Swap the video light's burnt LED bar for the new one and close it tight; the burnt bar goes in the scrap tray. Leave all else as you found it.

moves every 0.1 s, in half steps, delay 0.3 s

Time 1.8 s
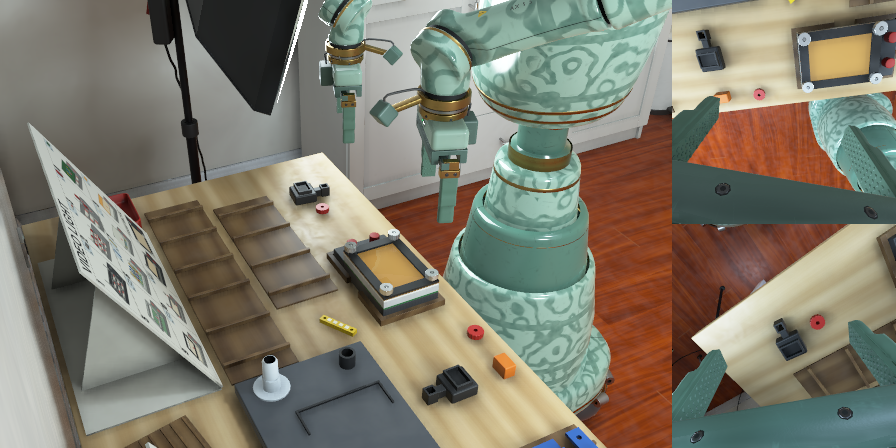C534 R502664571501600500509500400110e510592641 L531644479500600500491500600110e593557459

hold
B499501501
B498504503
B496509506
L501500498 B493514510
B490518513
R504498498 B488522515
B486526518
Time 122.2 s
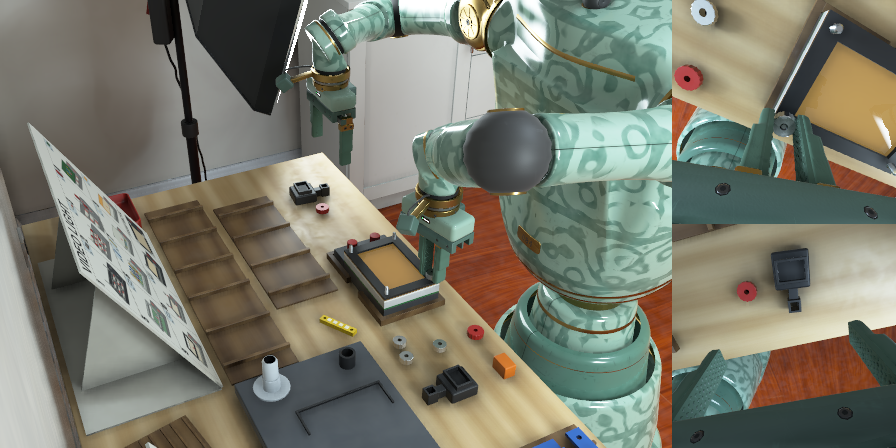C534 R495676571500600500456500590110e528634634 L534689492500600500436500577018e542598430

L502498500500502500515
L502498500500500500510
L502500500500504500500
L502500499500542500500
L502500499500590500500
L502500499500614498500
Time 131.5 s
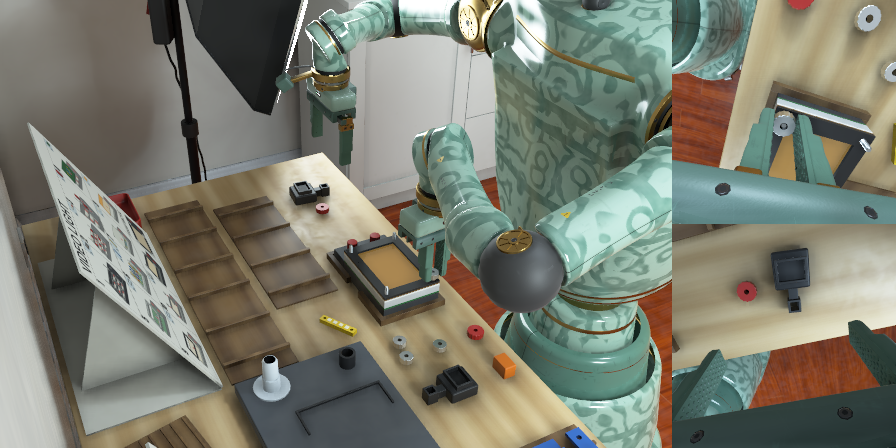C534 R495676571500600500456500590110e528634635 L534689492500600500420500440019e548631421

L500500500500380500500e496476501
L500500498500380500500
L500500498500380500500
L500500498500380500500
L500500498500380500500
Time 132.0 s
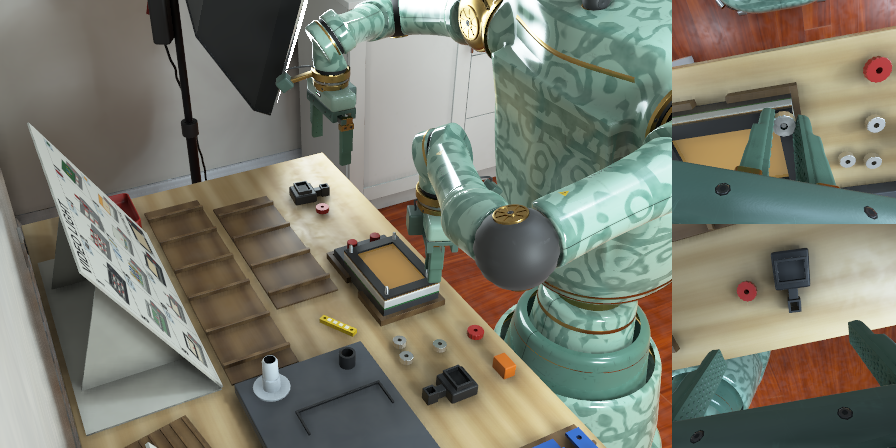C534 R495676571500600500456500590110e528634635 L534689492500600500517500401018e546624422

L500500498500378500500e494474507
L502500499500378500500
L502500499500380500500
L503500497498380500500
L503500497498380500500e496474509
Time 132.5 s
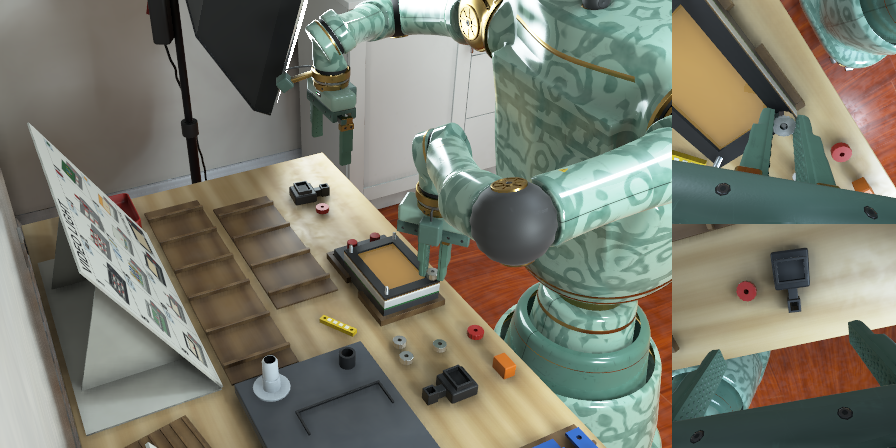C534 R495676571500600500456500590110e528634635 L534689492500600501596500473018e545616423

L503500497498380500500
L503500497500380500500
L503500497500380500500
L503500497498380500500
L503500497498378500500
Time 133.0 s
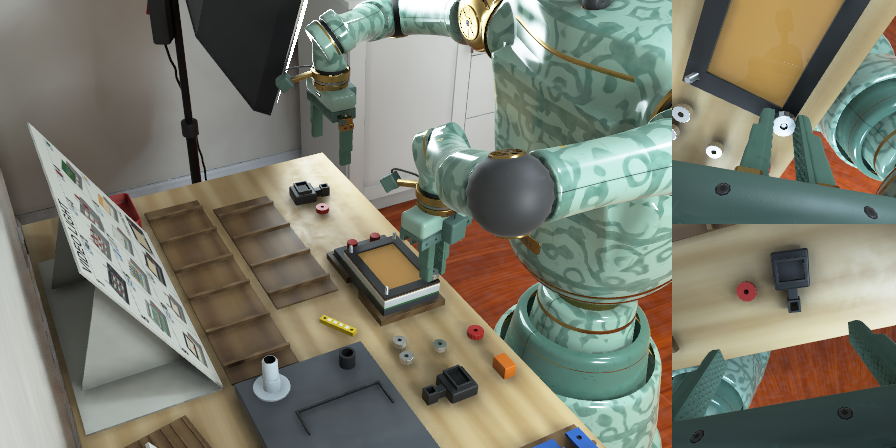C534 R495676571500600500456500590110e528634635 L534689492500600500567500574018e543608425

L505500497498378500500e497476514
L505500497498380500500
L505500497500412500500
L505502497500458500500
hold
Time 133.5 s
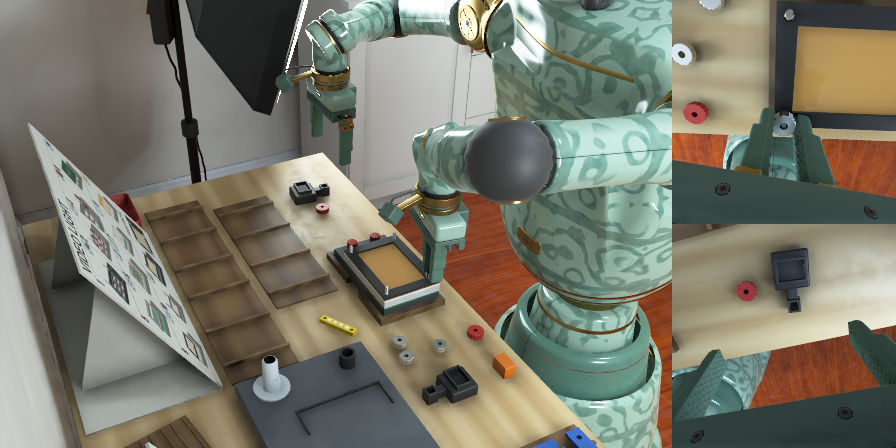C534 R495676571500600500456500590110e528634635 L534689492500600500462500593018e542600429

hold
L500500498500500500500
hold
hold
hold
hold
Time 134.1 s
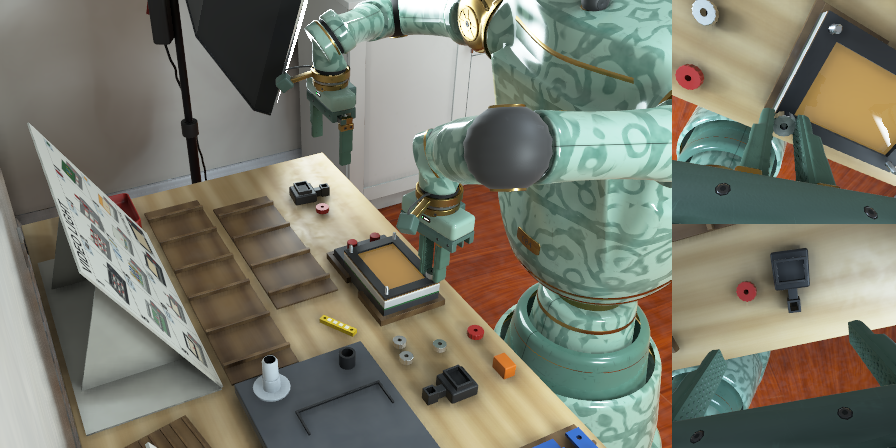C534 R495676571500600500456500590110e528634635 L534689492500600500436500577018e542597430

L500500500500500500500
hold
hold
hold
L500500500500500500500
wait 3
L500500500500500500514
L500500500500500500510
hold
hold
L502498500500510500500
L502500499498552500500
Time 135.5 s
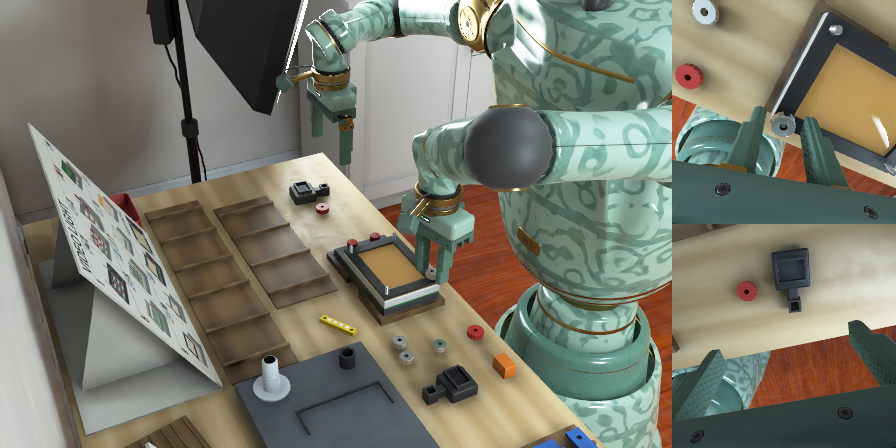C534 R495676571500600500456500590110e528634635 L534689492500600500435500576032e542597430

L504500499498592500500
L502500499500610500500
L502500499500614500500
L500500500500614500500e502532484
L500500500500614500500
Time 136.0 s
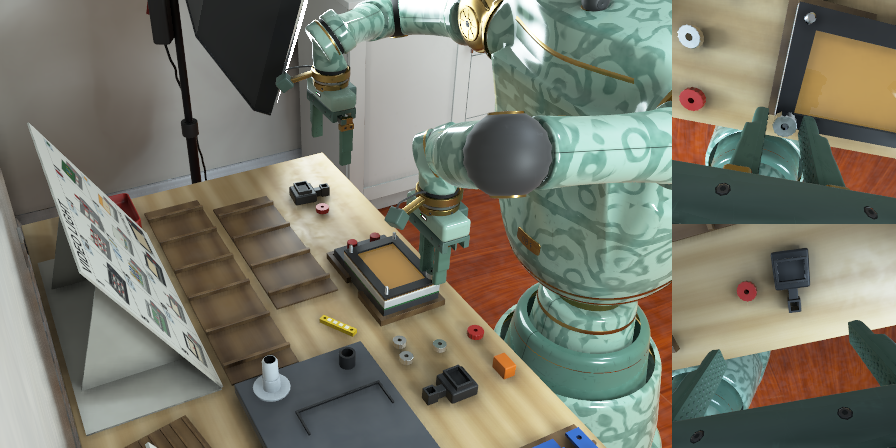C534 R495676571500600500456500590110e528634635 L534689492500600500466500594028e542599429

L500500500500614500500
L500498500498614500500
L502498500498614500500e504530493
L500500502500612500500
L500500500500612500500
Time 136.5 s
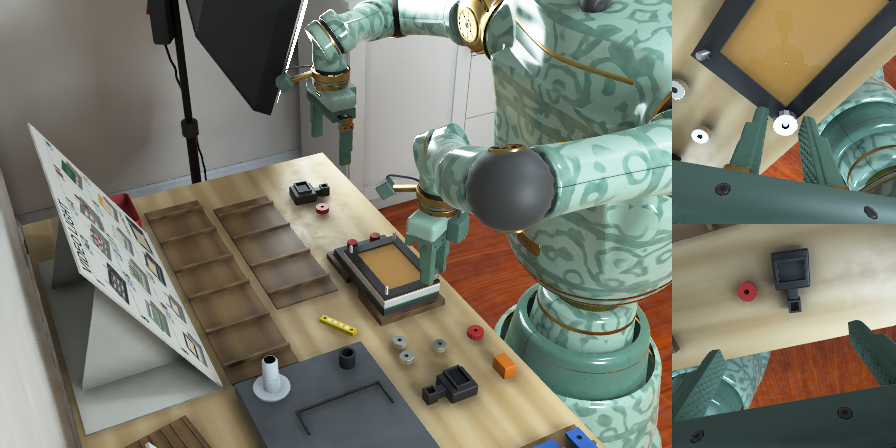C534 R495676571500600500456500590110e528634635 L534689492500600500557500582028e543607425

L500500500500614500500
L502500500500614500500
L502500500500614500500e506532493
L502500500500614500500
L500498500500614500500
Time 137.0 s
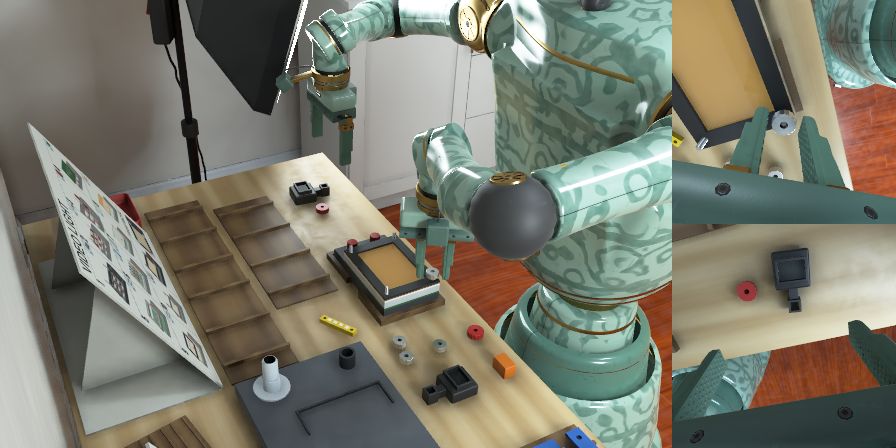C534 R495676571500600500456500590110e528634635 L534689492500600500598500480028e544615423

L500498500500614500500
L500500500500614502500
L502500500500612502500e507532498
L502498500500612500500
L500500500500614500500
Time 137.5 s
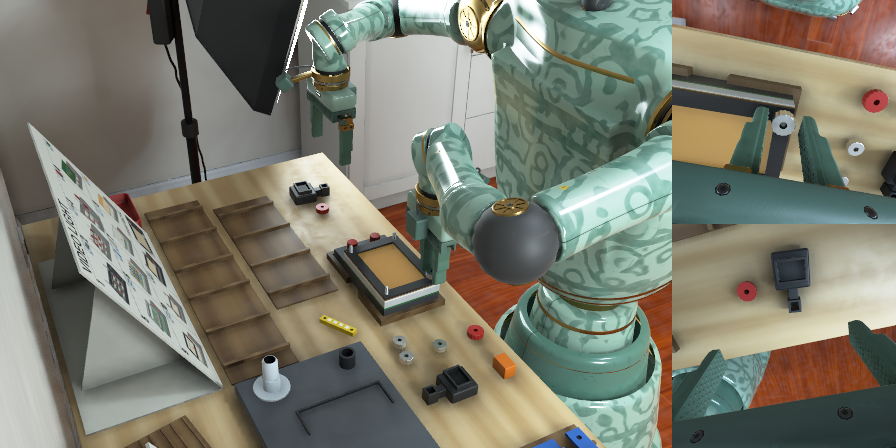C534 R495676571500600500456500590110e528634635 L534689492501600500531500405028e546622422

L500500500500614500500
L500500500500614500500e508532502
L502500500498614500500
L500500500500614500500
L500498500500606500500
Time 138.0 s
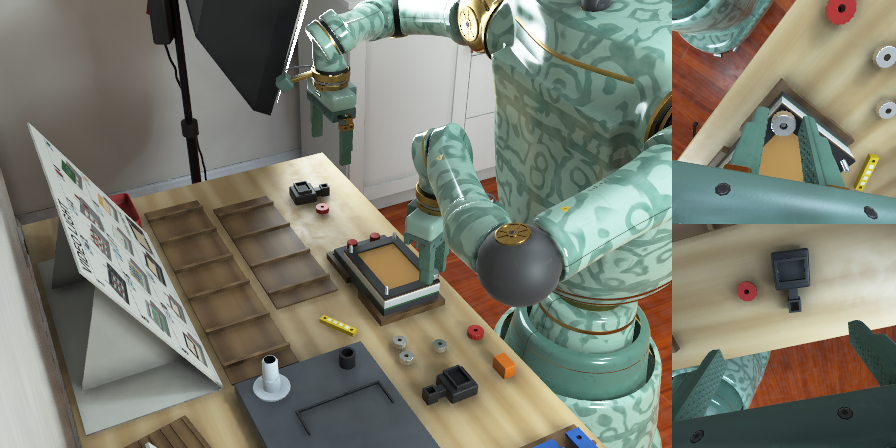C534 R495676571500600500456500590110e528634635 L534689492500600500432500426028e547630421

L500500500500566500500
L502498500500524500500
hold
hold
L500500500
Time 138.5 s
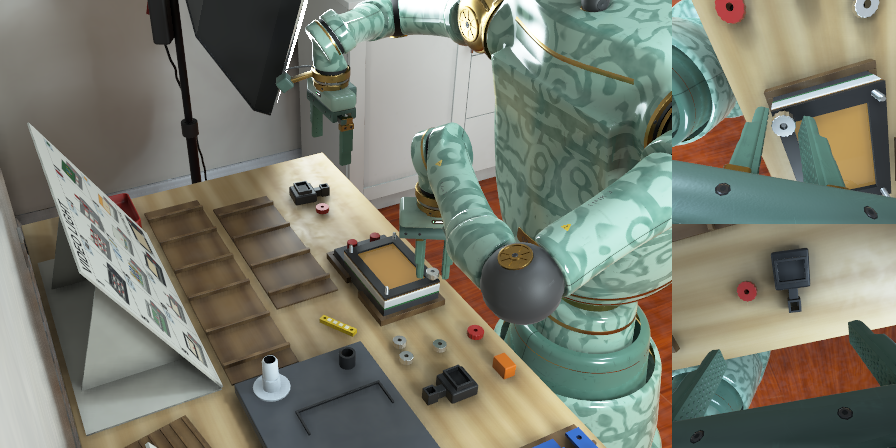C534 R495676571500600500456500590110e528634635 L534689492501600500400501509028e549636421

hold
L502500500500500500482
hold
hold
hold
L500500500500472500500e500500500
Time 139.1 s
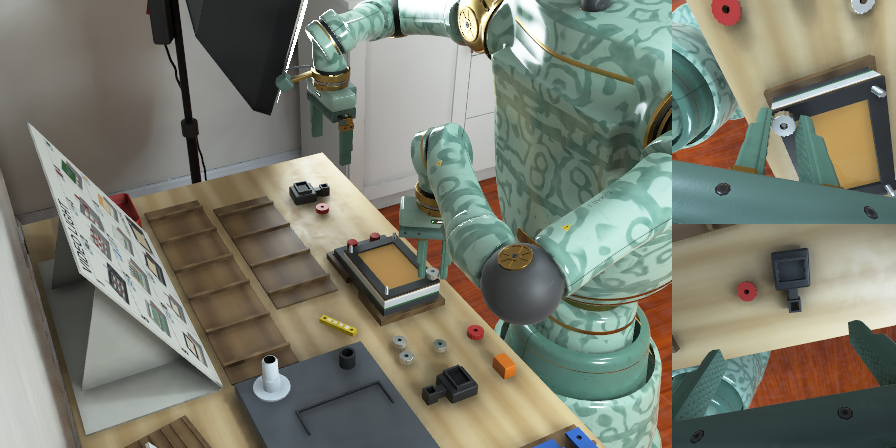C534 R495676571500600500456500590110e528634635 L534689492500600500401501511019e549636421

L500500500500426500500
L500500500500392500500
L500500500500380502500
L500500500500378502500e492472500
L500500500500380500500
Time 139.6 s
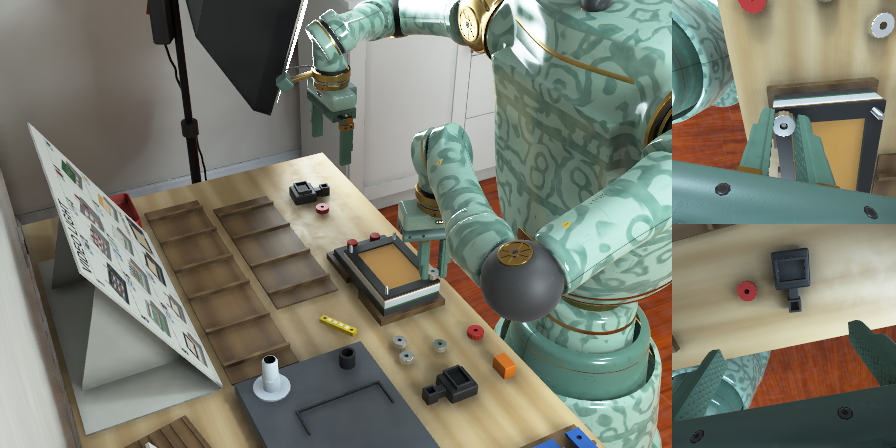C534 R495676571500600500456500590110e528634635 L534689492501600500403501475019e549635421

L500500500500380500500
L500500500500380500500
L500500500500378500500e493472502
L500500498500378500500
L500500498500380500500
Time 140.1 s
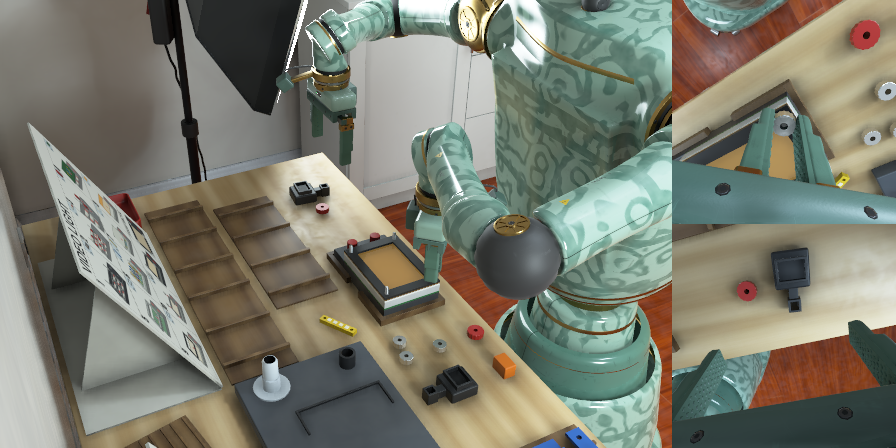C534 R495676571500600500456500590110e528634635 L534689492501600500480500402018e547626421

L502500499500380500500
L502500499498378500500e494474507
L502500499498378500500
L502500499498380500500
L502500499500380500500
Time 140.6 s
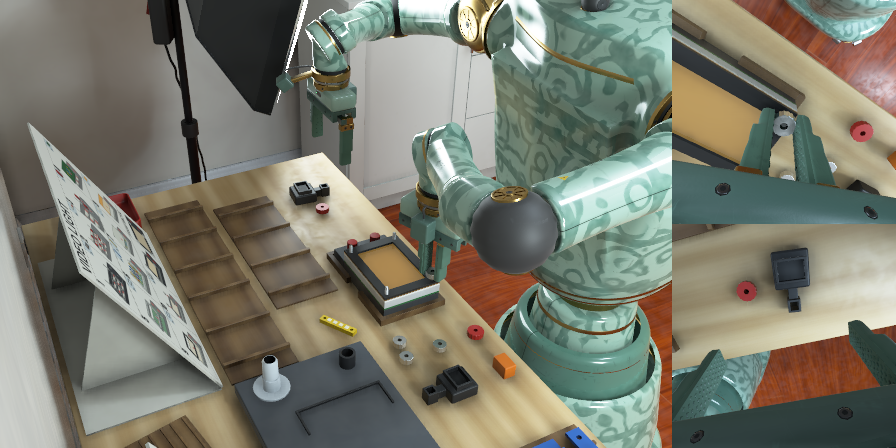C534 R495676571500600500456500590110e528634635 L534689492500600501580500440018e545618422

L502500499500380500500
L502500499498380500500
L503500497498378500500e497474512
L503500497500378500500
L503500497500380500500
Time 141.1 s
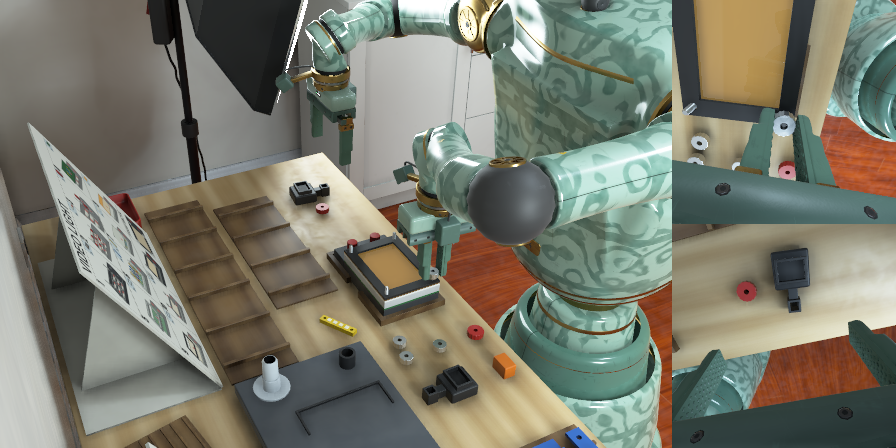C534 R495676571500600500456500590110e528634635 L534689492500600501593500536018e543610424

L502500499498380500500
L502500499498380500500
L502500499500380500500
L502498499500406500500
L502494499500452500500
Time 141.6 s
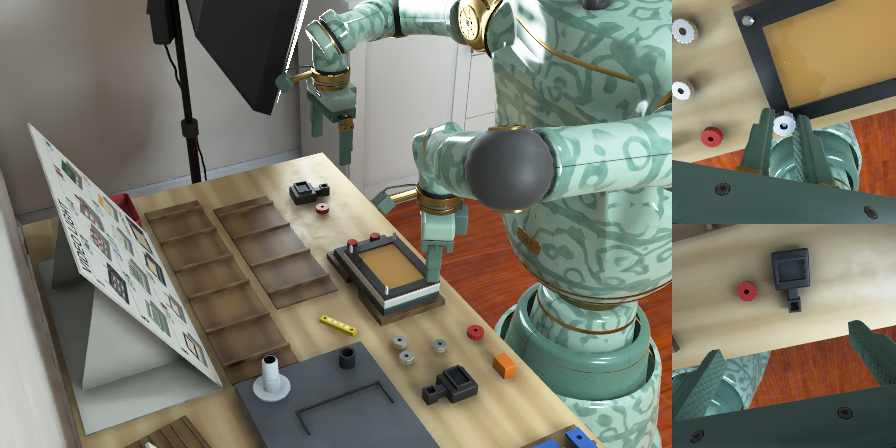C534 R495676571500600500456500590110e528634635 L534689492500600500497500600018e543602428

L502488499500504500500
L502484499500546500500e503506488
L502486499498552500500e502510486
L502492499498530500500e501504496
Le500500498
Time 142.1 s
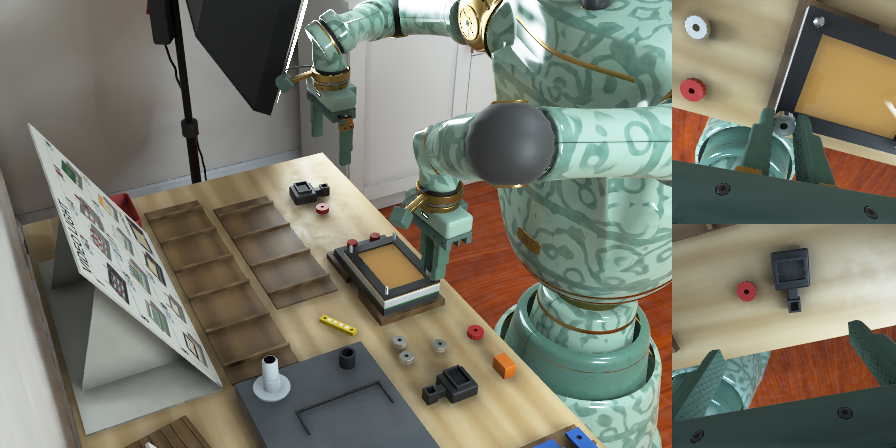C534 R495676571500600500456500590110e528634635 L534687492500600500449500586018e543596430

hold
hold
L497480487500522500500
L497466470500548500500
L494474445500574500500
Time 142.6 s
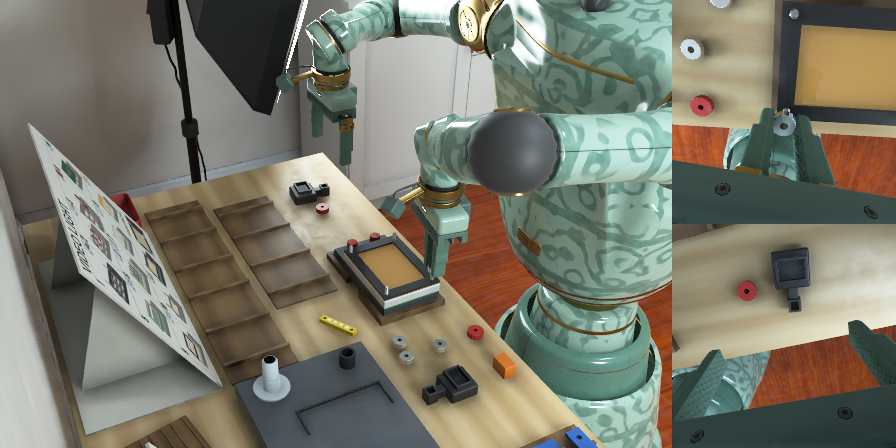C534 R495676571500600500456500590110e528634635 L534686492500600500471500596018e543598429

L490494425500592498500
L488520425500604498500
L492540436498606500500
L495560462498596501500
L498570485500582502500
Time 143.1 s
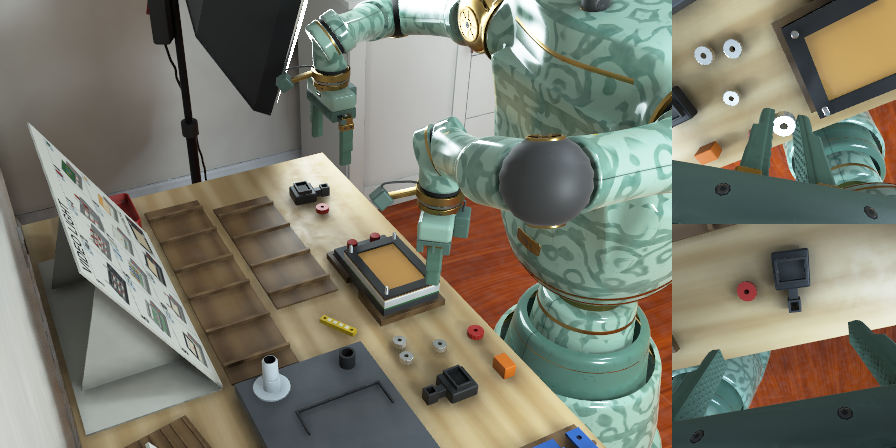C534 R495676571500600500456500590110e528634635 L532682479500600501530499595018e549599416

L499562498500562500500
L502544500500540500500
L502530500500520502500
L502522500
L500514502
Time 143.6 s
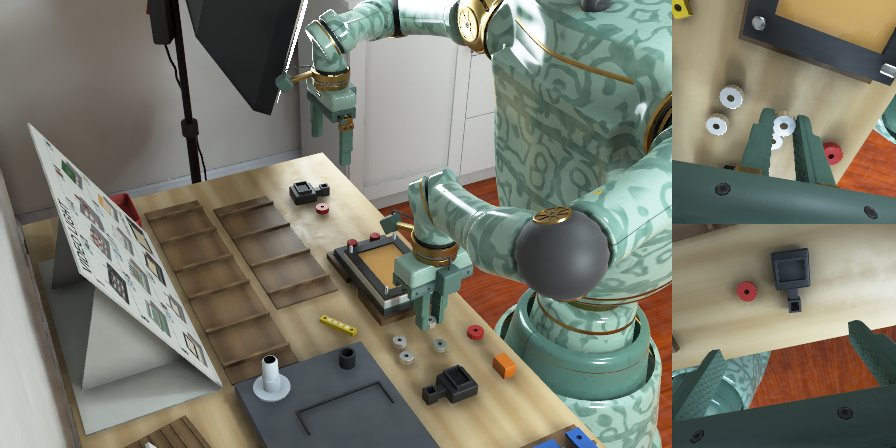C534 R495676571500600500456500590110e528634635 L531696472500600500585499552018e554616408

L500506502500500500516
hold
hold
hold
hold
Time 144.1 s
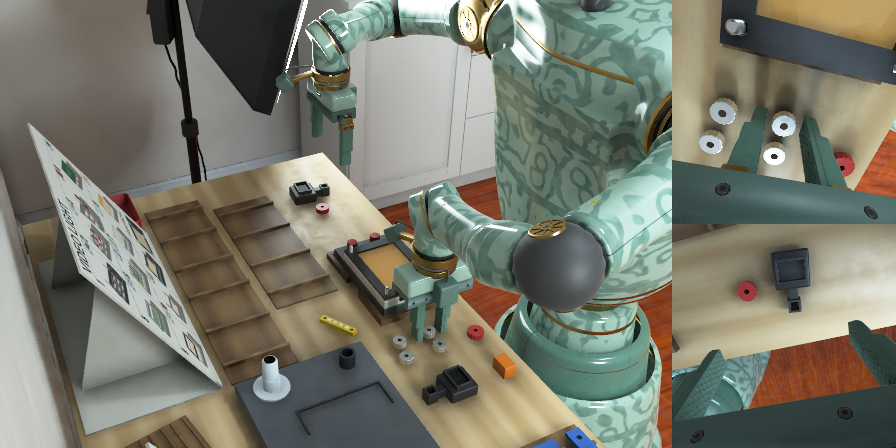C534 R495676571500600500456500590110e528634635 L531701472500600500590500545034e554620409

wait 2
L500474498
L500446498
L502422500
L498410508500500500522
L485420533e483448525
L473442563499500498534
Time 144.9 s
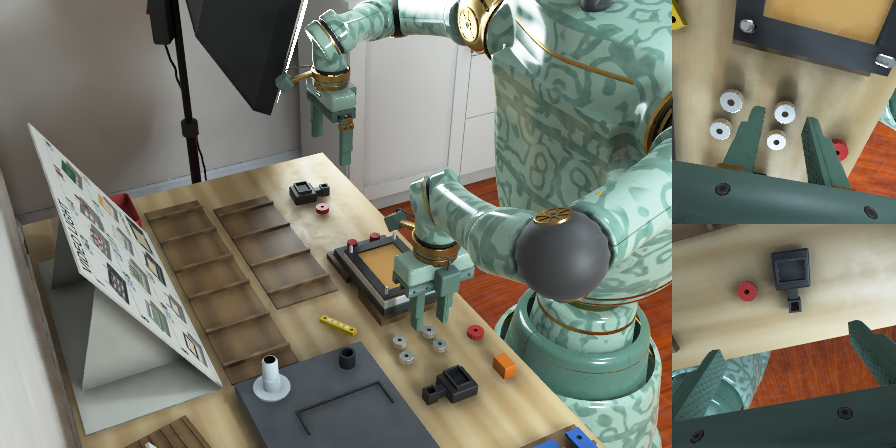C534 R495676571500600500456500590110e528634635 L531694472500600500590500545034e554616408

L464472586
L460492593500500500519
L464500586
L469502573502500500507
L478502552
